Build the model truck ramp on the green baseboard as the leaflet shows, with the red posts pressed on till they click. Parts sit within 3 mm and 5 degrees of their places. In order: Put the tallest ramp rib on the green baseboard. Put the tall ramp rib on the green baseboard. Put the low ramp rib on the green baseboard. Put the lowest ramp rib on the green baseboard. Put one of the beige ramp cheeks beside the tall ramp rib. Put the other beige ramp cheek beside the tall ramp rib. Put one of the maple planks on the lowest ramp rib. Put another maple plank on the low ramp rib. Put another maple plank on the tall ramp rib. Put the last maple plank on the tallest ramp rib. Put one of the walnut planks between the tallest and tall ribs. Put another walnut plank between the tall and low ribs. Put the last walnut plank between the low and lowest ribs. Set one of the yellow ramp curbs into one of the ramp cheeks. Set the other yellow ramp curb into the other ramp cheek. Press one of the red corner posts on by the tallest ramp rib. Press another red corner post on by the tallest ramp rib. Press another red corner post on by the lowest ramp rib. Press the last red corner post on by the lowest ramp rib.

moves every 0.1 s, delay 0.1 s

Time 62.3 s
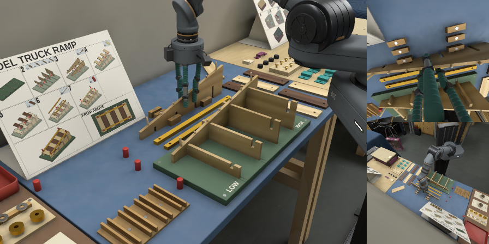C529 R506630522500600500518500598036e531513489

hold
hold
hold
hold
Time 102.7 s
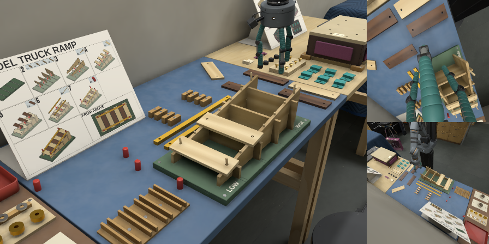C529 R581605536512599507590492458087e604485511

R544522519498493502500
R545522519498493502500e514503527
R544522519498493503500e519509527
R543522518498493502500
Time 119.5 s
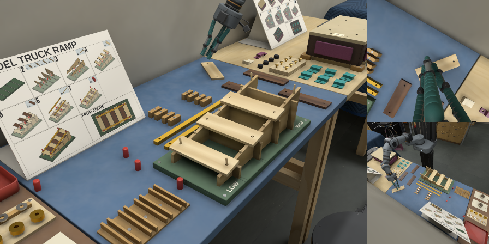C529 R527622609456590495448479583020e603525584

R490517511
R491514503
R495507501
hold
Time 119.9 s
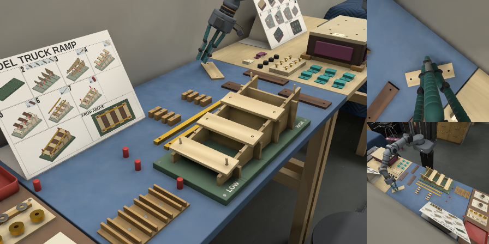C529 R523629614455589491440478577020e599538588

hold
hold
hold
R500500499
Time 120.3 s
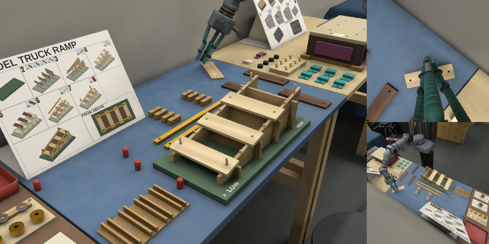C529 R523630614455589491440477577020e599538588

hold
hold
hold
R500509497500500499500
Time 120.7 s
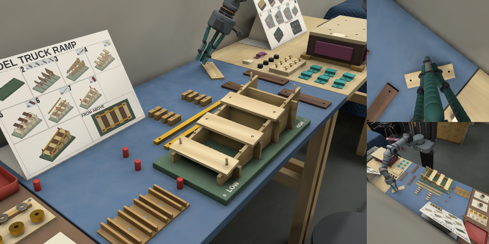C529 R523630614455589492440477577020e599538588

R500517494500500497500
R499518494
R500514497501500499500
R506510500
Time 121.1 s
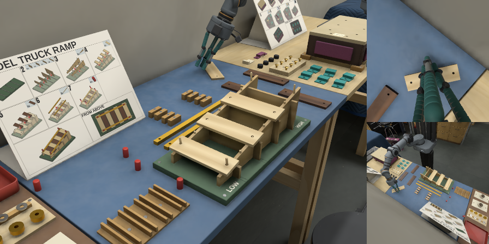C529 R523637612458590492440479577020e597542587

R511506501
R515503501
R518501501
R520501501
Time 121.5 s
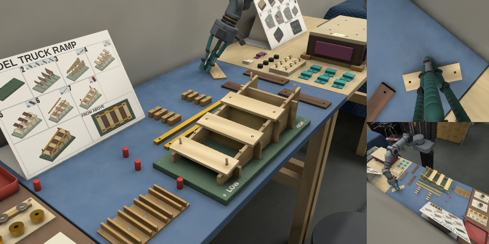C529 R529638612457590492440478577020e601539588

R519500501
R511498500
R504494499
R500490499
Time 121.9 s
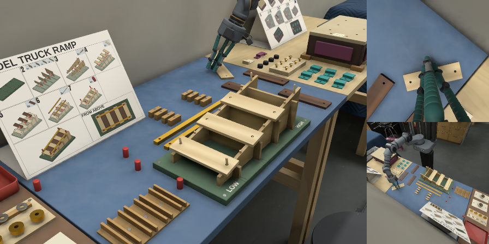C529 R534637612457590492440478577020e605536589

R500487499
R500490500
hold
hold
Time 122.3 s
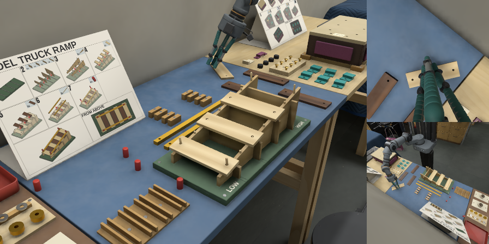C529 R534633612457590492440478577020e605533589

hold
R504495499499504499540
R507491499499509498540
R506493499499514498540
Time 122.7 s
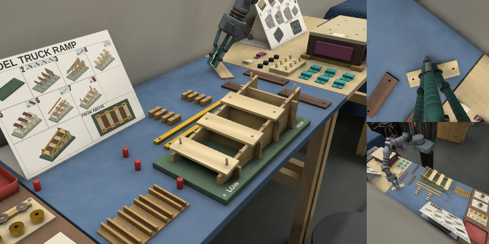C529 R536631612458591494444480581026e606529588

R503497499499517498540
R501500500498518497540
R501500500498518497540
R502500500499518497536
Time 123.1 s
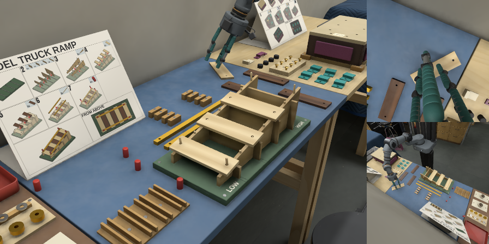C529 R537631612461592502467484593061e603524585

R502499499499518498500
R502500499499518498500
R502501499499517497500
R501501499498517497500
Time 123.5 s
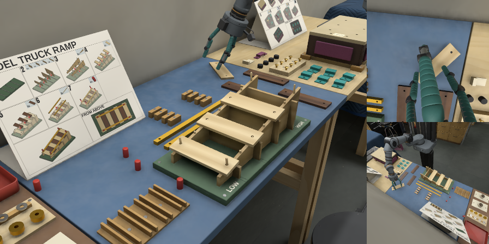C529 R537631612465593510490486598088e600520582

R501501499499518497500
R503501499499518497500
R502501498499518497500
R502501499499518497500
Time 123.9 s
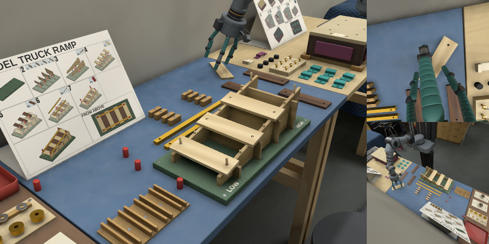C529 R538631611473595516519489597087e593518576

R502501499499518497500
R502500500499518497500
R502501499499518497500
R502501499499518497500
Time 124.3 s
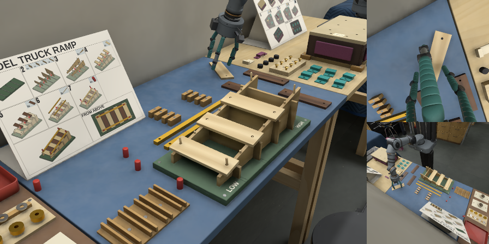C529 R539631611481596520542490590088e589518573

R502501498499518497500
R502501498499518498500
R502501499499518498500
R502500499499518498500
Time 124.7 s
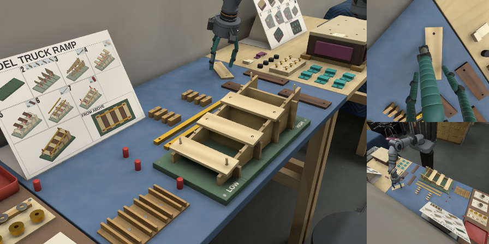C529 R540632610491597522567489574087e585521569

R502500498498518498500
R501501498498518499500
R501501499498517501500
R502501498498517502500
